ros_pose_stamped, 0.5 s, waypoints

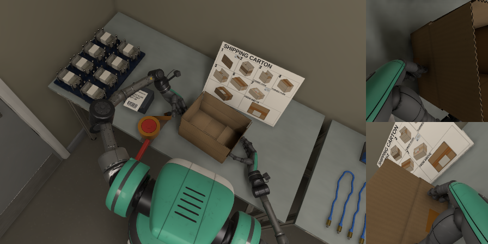R 475 -108 893, 21 98 -1, 97 -21 -12, 96, tips 17 -9 123, 21 106 124, 4 106 126, -13 107 121, -28 104 102. L 483 203 927, -71 -63 -30, -60 34 72, 96, tips 15 13 123, 24 -107 124, 4 -106 125, -12 -107 121, -28 -104 102. Base. Camera -80 20 2122, 41 12 -91, 44 -90 8
right_pose: {position: {x: 0.4749, y: -0.1085, z: 0.8929}, orientation: {x: -0.580, y: -0.411, z: -0.520, w: 0.474}}
right_gripper: {position: 0.0960}
right_thumb: {thumb_x: 0.0167, thumb_y: -0.0092, thumb_z: 0.1225}
right_index: {index_x: 0.0209, index_y: 0.1057, index_z: 0.1242}
right_middle: {middle_x: 0.0044, middle_y: 0.1060, middle_z: 0.1255}
right_ring: {ring_x: -0.0125, ring_y: 0.1066, ring_z: 0.1215}
right_little: {little_x: -0.0280, little_y: 0.1043, little_z: 0.1018}
left_pose: {position: {x: 0.4834, y: 0.2034, z: 0.9268}, orientation: {x: 0.572, y: -0.566, z: -0.038, w: 0.592}}
left_gripper: {position: 0.0960}
left_thumb: {thumb_x: 0.0151, thumb_y: 0.0125, thumb_z: 0.1229}
left_index: {index_x: 0.0244, index_y: -0.1067, index_z: 0.1239}
left_middle: {middle_x: 0.0041, middle_y: -0.1063, middle_z: 0.1255}
left_ring: {ring_x: -0.0125, ring_y: -0.1068, ring_z: 0.1215}
left_little: {little_x: -0.0278, little_y: -0.1043, little_z: 0.1022}
base: {forward: 0.0000, left: 0.0000, turn_left: 0.000}

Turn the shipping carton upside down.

right_pose: {position: {x: 0.4700, y: -0.1233, z: 0.8984}, orientation: {x: -0.582, y: -0.406, z: -0.511, w: 0.485}}
right_gripper: {position: 0.0955}
right_thumb: {thumb_x: 0.0152, thumb_y: -0.0119, thumb_z: 0.1236}
right_middle: {middle_x: 0.0037, middle_y: 0.1037, middle_z: 0.1260}
right_ring: {ring_x: -0.0125, ring_y: 0.1064, ring_z: 0.1215}
left_pose: {position: {x: 0.4853, y: 0.2228, z: 0.9322}, orientation: {x: 0.562, y: -0.570, z: -0.041, w: 0.597}}
left_thumb: {thumb_x: 0.0155, thumb_y: 0.0133, thumb_z: 0.1225}
left_index: {index_x: 0.0238, index_y: -0.1094, index_z: 0.1227}
left_middle: {middle_x: 0.0042, middle_y: -0.1055, middle_z: 0.1251}
left_ring: {ring_x: -0.0124, ring_y: -0.1059, ring_z: 0.1215}
left_little: {little_x: -0.0283, little_y: -0.1037, little_z: 0.1024}
base: {forward: 0.0001, left: 0.0000, turn_left: 0.000}
